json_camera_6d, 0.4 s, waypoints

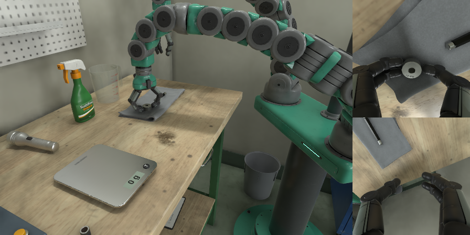R -62 -316 1114, 1 88 47, -66 -35 66, 44, tips 0 -31 146, 12 30 147, -12 30 147. L -119 -34 938, 1 88 47, 85 -26 46, 36, tips 0 29 129, 12 -23 130, -12 -25 131. Camera 422, -1 -88 -48
{"right": {"position": [-0.062, -0.316, 1.114], "rotation": [-0.747, 0.323, -0.581, -0.664, -0.349, 0.661], "gripper": 0.044, "thumb": [0.000, -0.031, 0.146], "index": [0.012, 0.030, 0.147], "middle": [-0.012, 0.030, 0.147]}, "left": {"position": [-0.119, -0.034, 0.938], "rotation": [-0.523, -0.396, 0.755, 0.852, -0.258, 0.455], "gripper": 0.036, "thumb": [0.000, 0.029, 0.129], "index": [0.012, -0.023, 0.130], "middle": [-0.012, -0.025, 0.131]}}

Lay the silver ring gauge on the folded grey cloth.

{"right": {"position": [-0.061, -0.316, 1.114], "rotation": [-0.756, 0.318, -0.572, -0.654, -0.354, 0.668], "gripper": 0.044, "thumb": [0.000, -0.031, 0.146], "index": [0.012, 0.030, 0.147], "middle": [-0.012, 0.030, 0.147]}, "left": {"position": [-0.119, -0.036, 0.937], "rotation": [-0.534, -0.391, 0.749, 0.845, -0.261, 0.467], "gripper": 0.046, "thumb": [0.000, 0.033, 0.129], "index": [0.012, -0.031, 0.130], "middle": [-0.012, -0.031, 0.131]}}
